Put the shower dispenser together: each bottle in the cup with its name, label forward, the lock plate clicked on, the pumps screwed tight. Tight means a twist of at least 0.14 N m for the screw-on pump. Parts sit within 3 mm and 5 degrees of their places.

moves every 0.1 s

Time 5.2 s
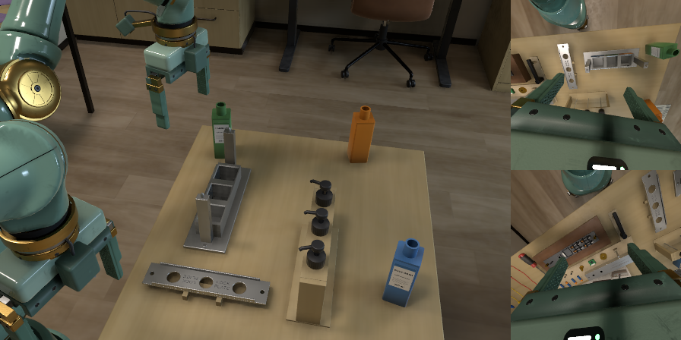C541 R452620328498600499541502591110e399568275 L469615426502600498547500588110e417552477

hold
B500501500
B498504498
B496509497
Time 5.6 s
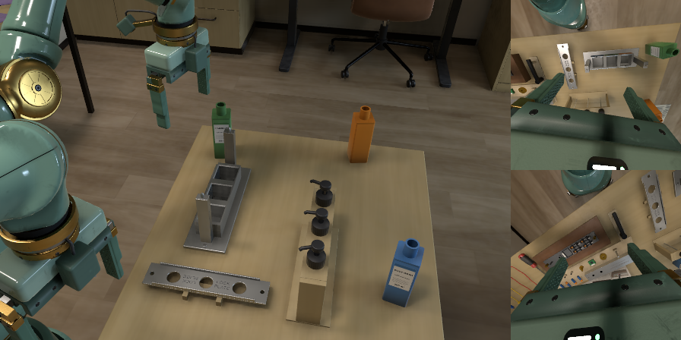C541 R452620328498600499541502591110e398568275 L470615426502600499547500588110e417552477

B495514495
L500500502 B493518494
B491522492
B490525490
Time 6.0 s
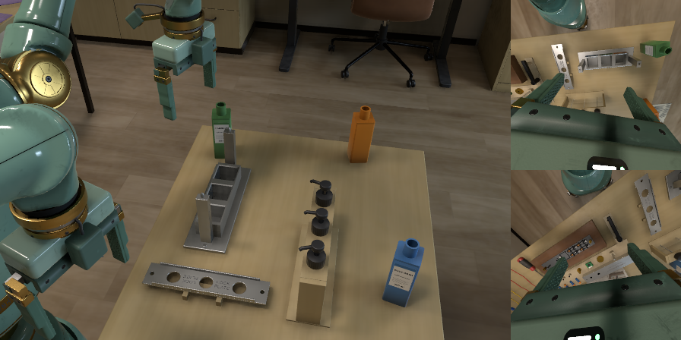C541 R452620334498600499542502591110e398568282 L472615432502600499548500588110e420552484

B489529489
R499499501 B488532489
B486536487
B485539486
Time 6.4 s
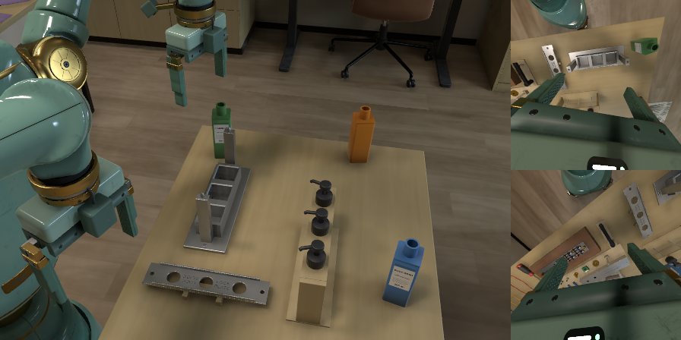C541 R453620347498600499546502589110e396568295 L476615444502600498552500585110e426552496

B484540485
B484542485
B484544484
B483544484
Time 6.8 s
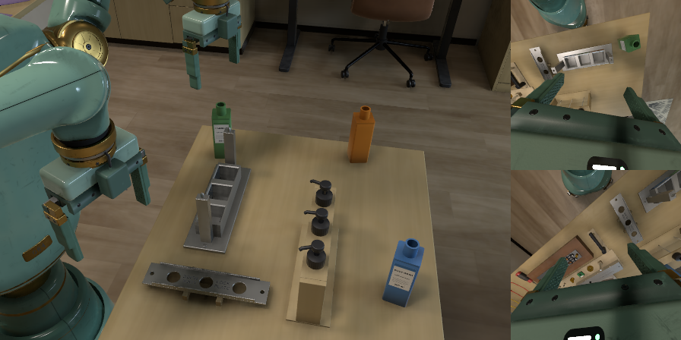C541 R454620362498600499550502586110e396568312 L482615458502600498556500583110e434552512

B482545484
B483544484
B484544484
B484542485
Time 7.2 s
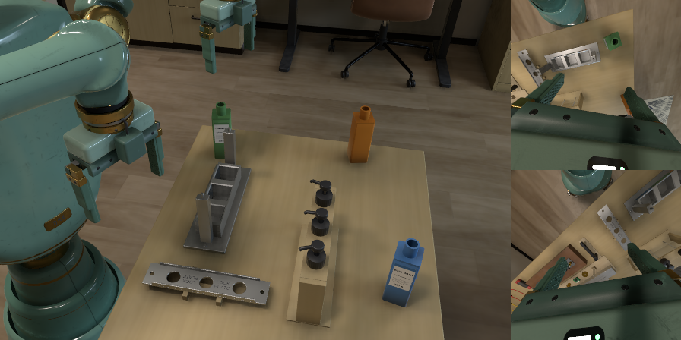C541 R456620377498600499554502584110e396568331 L489615472502600498560500580110e443552528

B484541485
B485539486
B486536487
B487533488
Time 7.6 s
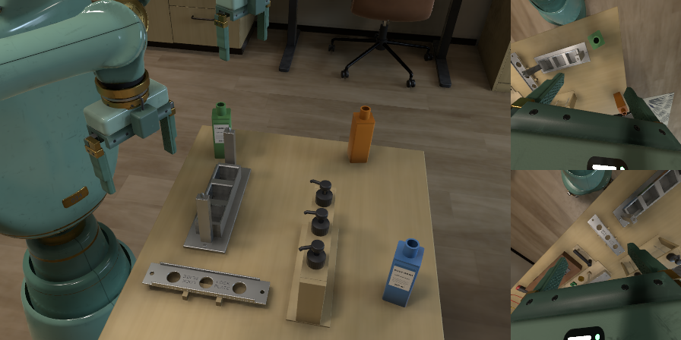C541 R459620391498600499558502582110e396568347 L495615484502600498563500578110e452552542

B489530489
B490527490
B491523492
B492519494
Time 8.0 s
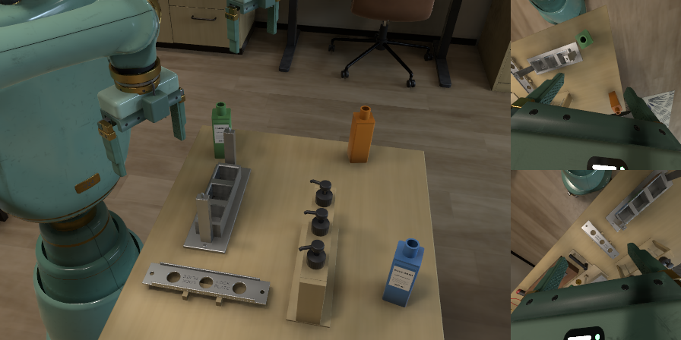C541 R461620399498600499560502580110e397568358 L500615491502600498565500576110e459552551

B494514495
B496510496
hold
hold
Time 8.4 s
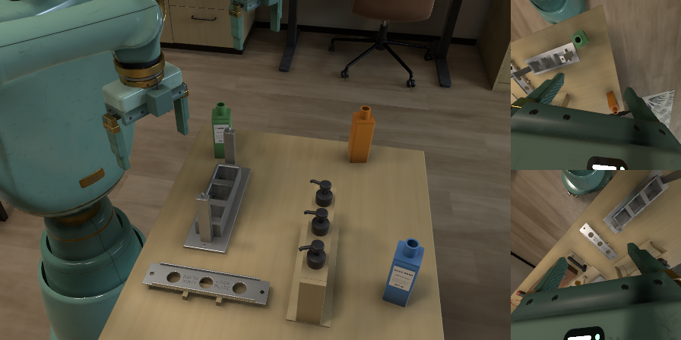C541 R462620402498600499560502580110e397568363 L501615494502600498566500575110e461552555

hold
hold
hold
L508504500500509501468e515511503
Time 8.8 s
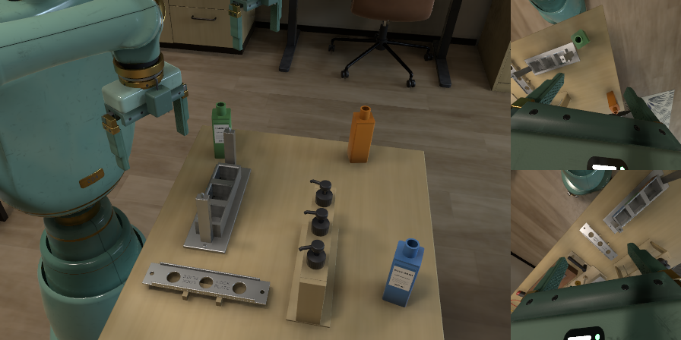C541 R461620402498600499560502580110e397568362 L501615494502600498566500575110e461552555

L518509498501519501500e529520502
L531515496503532501500e541528498
L541520496504543501500
L547522495504550502500
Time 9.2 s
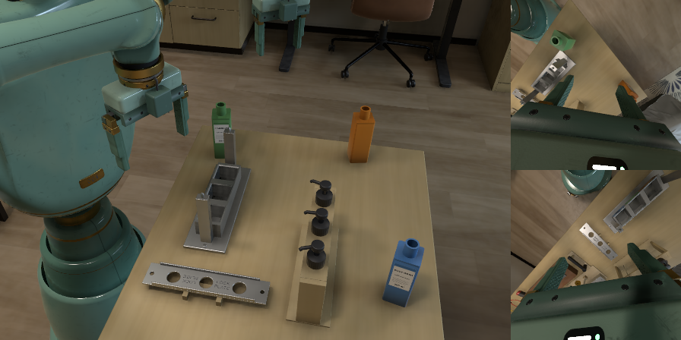C541 R462620402498600499560502580110e397568362 L515622491499600502595500532078e477563554

L549522495504552501500
L551521495504552499500
L552521495504552498500
L552522495504553497500
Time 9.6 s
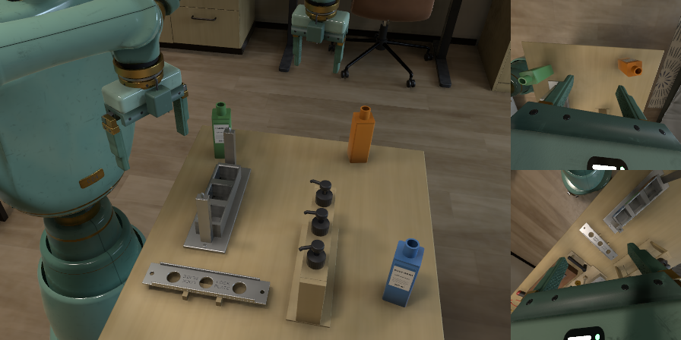C541 R461620402498600499560502580110e397568362 L535632488502600508590502457078e492574546

L551523495503553496500
L550523494502552495500
L549524493502550494500
L545524493501546494500
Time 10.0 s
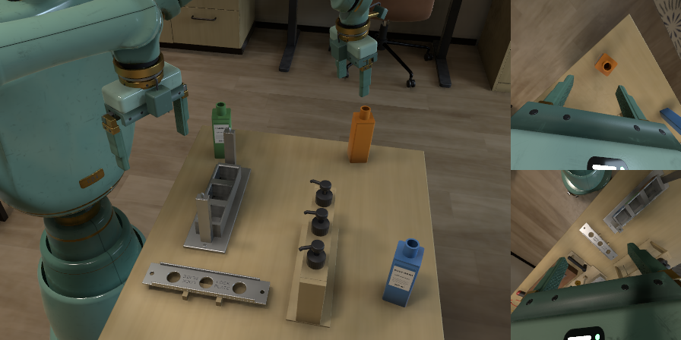C541 R461620402498600499560502580110e397568362 L555642486513599506537501407078e500582539

L539523495500539495500
L524520497499525496500
L511516498499512497500
L503508499
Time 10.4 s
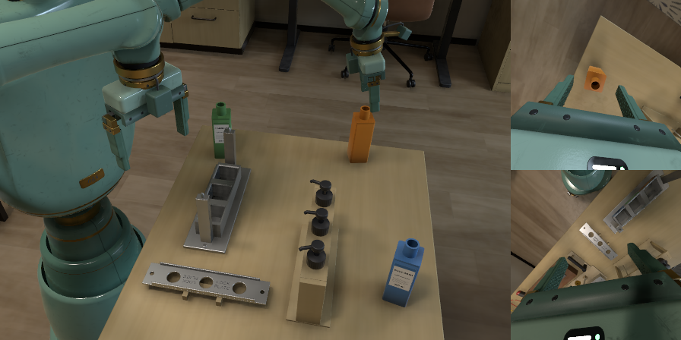C541 R462620402498600499560502580110e397568362 L563651486517598501507500400078e503587536

hold
hold
hold
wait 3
L499499499
